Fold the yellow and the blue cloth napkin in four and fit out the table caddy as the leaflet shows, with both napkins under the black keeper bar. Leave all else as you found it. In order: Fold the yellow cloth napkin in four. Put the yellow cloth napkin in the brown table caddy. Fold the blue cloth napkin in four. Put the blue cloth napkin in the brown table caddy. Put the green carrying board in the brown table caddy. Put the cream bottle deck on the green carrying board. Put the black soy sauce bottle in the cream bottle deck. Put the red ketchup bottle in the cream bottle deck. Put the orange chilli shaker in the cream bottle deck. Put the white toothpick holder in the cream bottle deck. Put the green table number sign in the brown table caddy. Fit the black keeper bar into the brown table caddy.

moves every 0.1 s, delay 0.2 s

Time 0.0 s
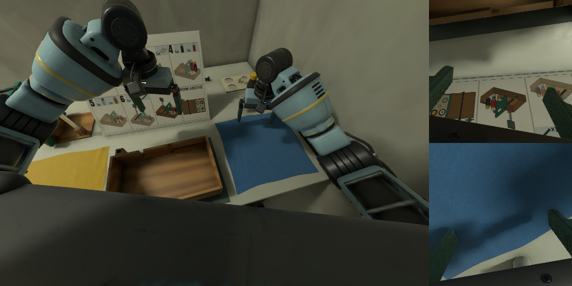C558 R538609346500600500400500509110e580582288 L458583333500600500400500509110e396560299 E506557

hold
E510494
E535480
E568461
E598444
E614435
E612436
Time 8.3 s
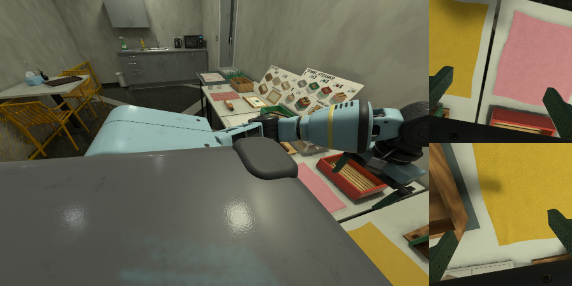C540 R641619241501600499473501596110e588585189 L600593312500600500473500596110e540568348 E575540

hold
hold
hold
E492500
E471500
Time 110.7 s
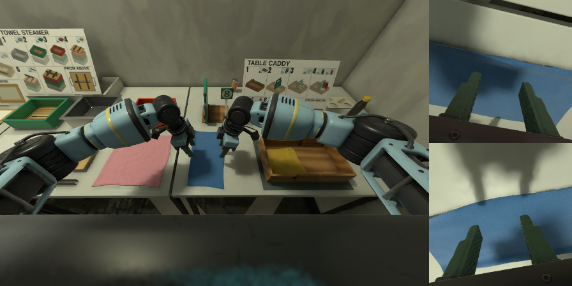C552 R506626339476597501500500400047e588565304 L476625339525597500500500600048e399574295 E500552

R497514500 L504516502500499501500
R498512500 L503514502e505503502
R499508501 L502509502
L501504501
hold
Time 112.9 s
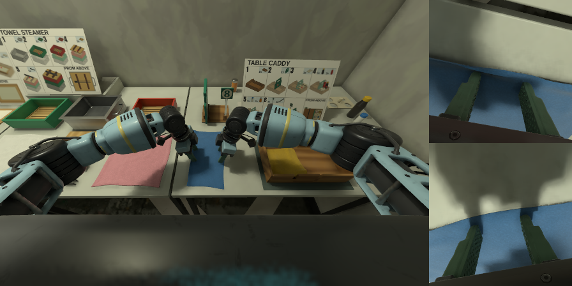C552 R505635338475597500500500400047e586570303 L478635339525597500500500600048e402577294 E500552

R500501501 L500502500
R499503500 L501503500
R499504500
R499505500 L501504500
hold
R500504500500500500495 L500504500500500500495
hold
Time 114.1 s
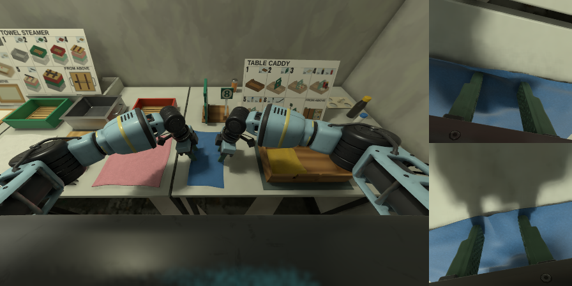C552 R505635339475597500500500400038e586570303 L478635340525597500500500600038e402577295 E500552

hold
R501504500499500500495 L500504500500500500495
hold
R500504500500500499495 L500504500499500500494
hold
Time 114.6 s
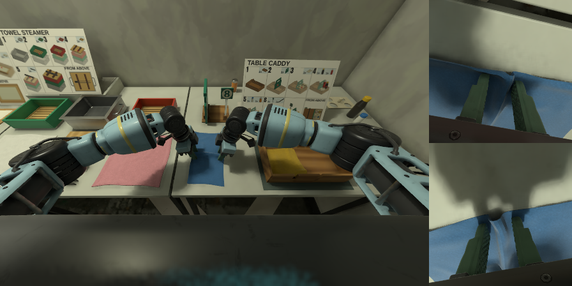C552 R505635339475597500500500400028e586570303 L478635340525597500500499600028e402577294 E500552

R501504500500500500495 L500504500500500501496
hold
R501504500500500500495 L500504500500500500494
hold
R500505500499500499496 L499504500499500500496
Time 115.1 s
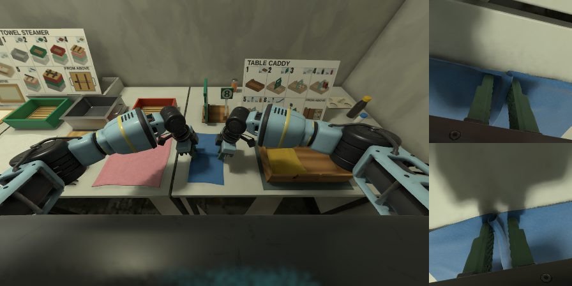C552 R505635339475597500500500400014e586570303 L478635340524597500500499600013e402577295 E500552

hold
R501504500500500500497 L500504499500500500497
hold
R500504500500500500495
hold
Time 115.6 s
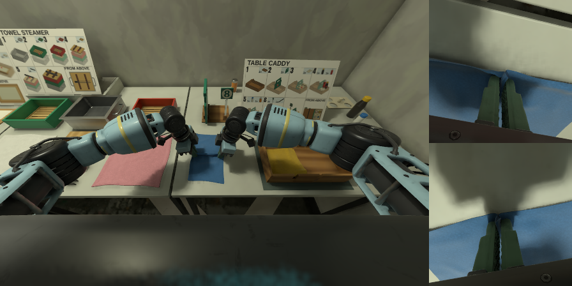C552 R505635339475597500500500400003e586570303 L478635340525597501500499600005e402577294 E500552

hold
L500505500499500500490
hold
R501505500
L499504499
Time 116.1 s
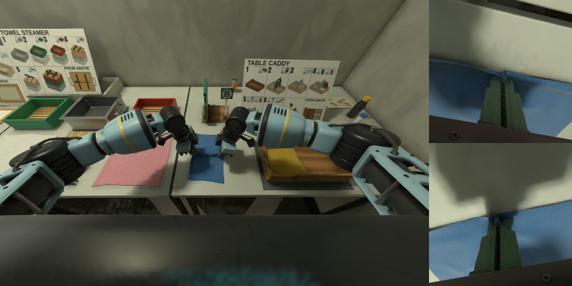C552 R505635339475597500500500400002e586570303 L478635340525597500500500600002e402578295 E500552

hold
hold
L500505500
R501504500
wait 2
R501499500 L499500499
R501493500 L499494499
R501485501500501499500 L499486500500500501500
R500479500 L499479500
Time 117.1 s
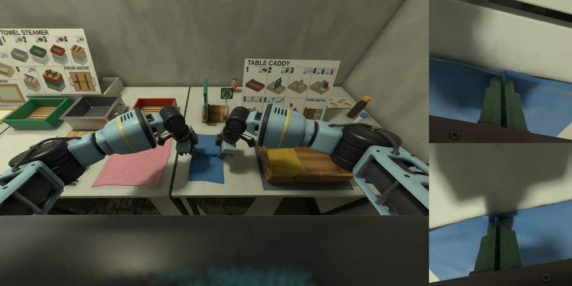C552 R505634338475597500500500400002e586570303 L478634339525597500500500600002e402577294 E500552

R500477499 L500477499
R500478499 L500477499
R501478499 L499477498
R501478498 L499478497
R501478497 L499478497
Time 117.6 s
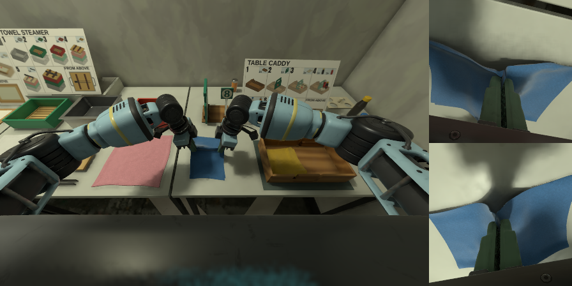C552 R505622338476597501499500400002e587564304 L478622339524597500500500600002e400572296 E500552

R501477497 L499478497
R501477496e502485502 L499478496
R501477495 L499477495
R501478496 L499477496
R501479497 L499479497
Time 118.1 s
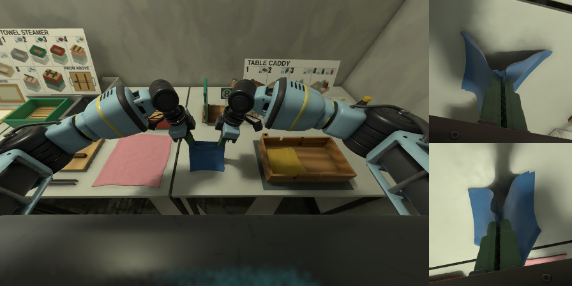C552 R505609336475597501499500400002e589557305 L478609337524597500500500600002e399567297 E500552

R501478497 L499479497
R502477497 L499478496e499486503
R501477497 L499477496
R501477497 L499478497
R500479497 L499478496
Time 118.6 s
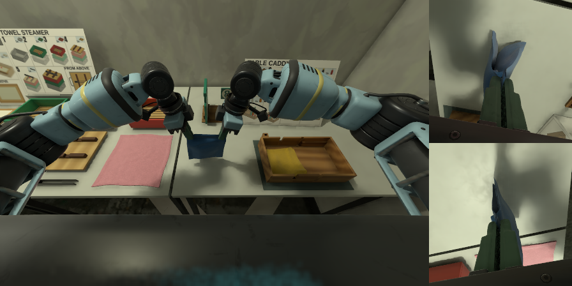C552 R505597335475597500499500400002e589552306 L478597335524597500500500600002e399561298 E500552

R500479497 L499478496
R500480497 L499480496
R501482498 L500483497
R501487499 L500487498
R501491499 L500490498
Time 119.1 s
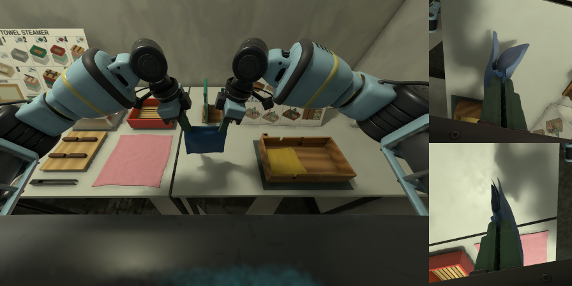C552 R505586333476597500499500400002e589547306 L478586333524597500500500600002e399556299 E500552

L500495499
hold
hold
hold
R500500500
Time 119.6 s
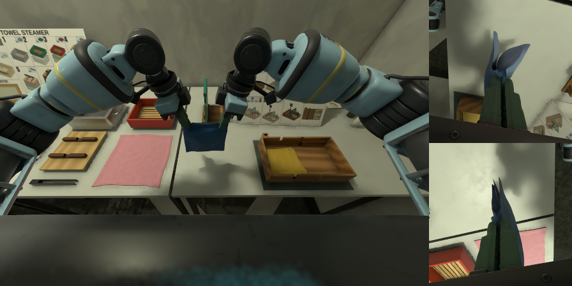C552 R505583333476597500499500400002e589545306 L478583332524597500500500600002e399554300 E500552

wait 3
B500499500
B500496500
B500492500
B499487500
L501500500 B499483500
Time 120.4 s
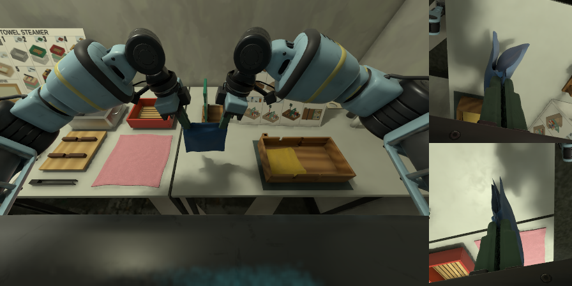C552 R505583333476597500499500400002e589545306 L478583333524597500500500600002e400554300 E500552

B499480500
B499477500
B499474500
B499470500
B498468499
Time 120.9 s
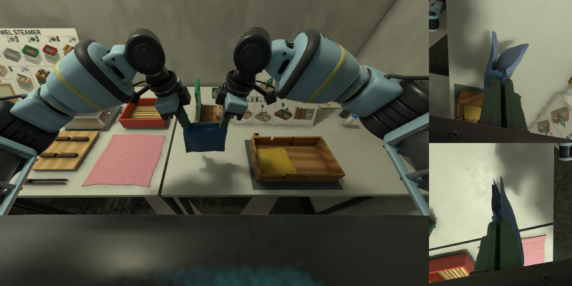C552 R505583333476597500499500400002e589545306 L478583332524597500500500600002e399554300 E500552

B498466499
B498464500
B499463500
B499462500
B498462500
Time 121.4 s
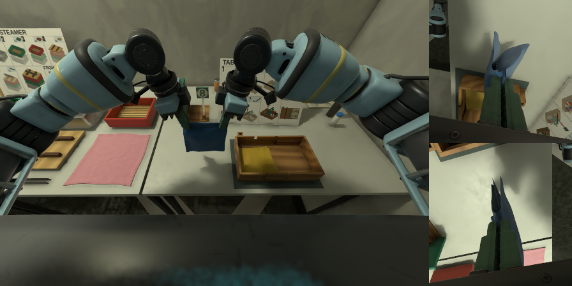C552 R505583333476597500499500400002e589545306 L478583333524597500500500600002e399555300 E500552

B498462500
B498462499
B498463499
B498465500
B499467500
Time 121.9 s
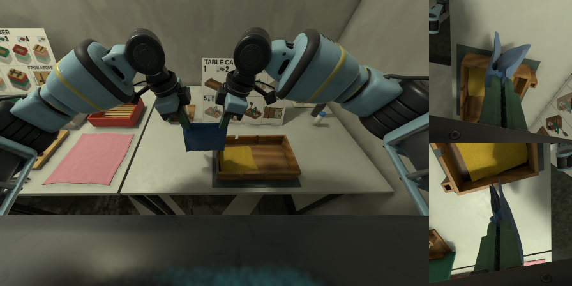C552 R505583333476597500499500400002e589545306 L478583333524597500500500600002e399555300 E500552

B499469500
B499471500
B499474500
B499478500
B499482500
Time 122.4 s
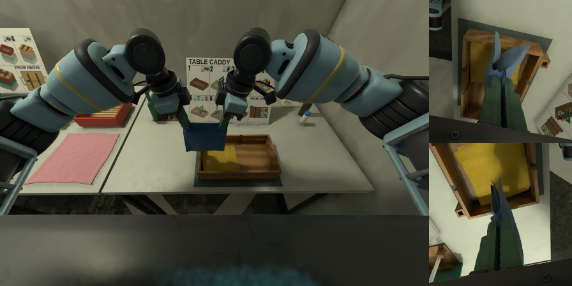C552 R505583333476597500499500400002e589545306 L478583332524597500500500600002e399554300 E500552

B499485500
B499489500
B500493500
hold
hold
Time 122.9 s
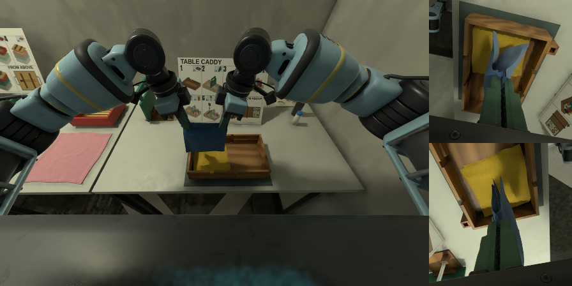C552 R505583333476597500499500400002e588545306 L478583333524597500500500600002e399555300 E500552

hold
hold
hold
hold
hold
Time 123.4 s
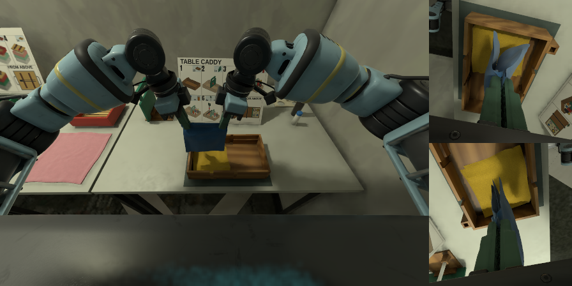C552 R505583333476597500499500400002e589545306 L478583333524597500500500600002e399555300 E500552

hold
R500500500 L500500500
hold
R500500499 L500500499
R501500494 L501500495
R502500489 L502500489
R503500483 L503500483
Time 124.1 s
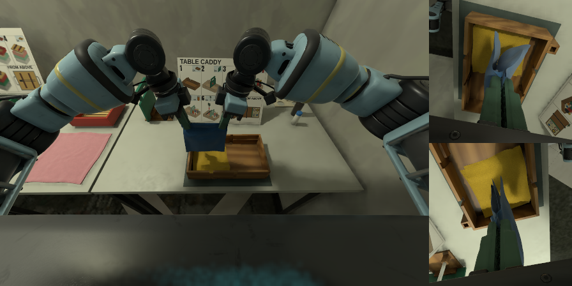C552 R505583332476597500499500400002e589545306 L478583332524597500500500600002e399555300 E500552

R504500478 L504500478
R505500476 L504501476
R506500476 L504501477
R505500477 L505500477
R505500476 L505500477
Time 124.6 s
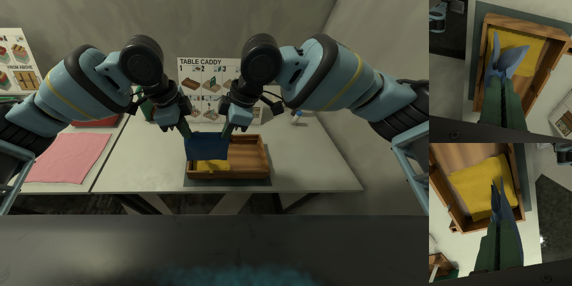C552 R507583321476597501499501400002e594546304 L480584321524597500500500600002e397556299 E500552

R505500476 L505501476
R504501477500499500500 L504502476
R504503478e506498497 L503503477
R504504478 L502505479
R502507478 L501507480
